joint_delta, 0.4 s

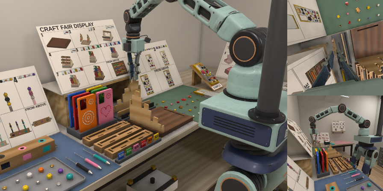R joints 7 58 -11 60 10 63 72, 665 -140 171, 0 -1 -100, -100 -1 0, 14. Torso joints 439. Base. Camera -320 854 575, 64 -69 -34, -73 -68 0

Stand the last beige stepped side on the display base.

R500505501501501493500487 B500500500
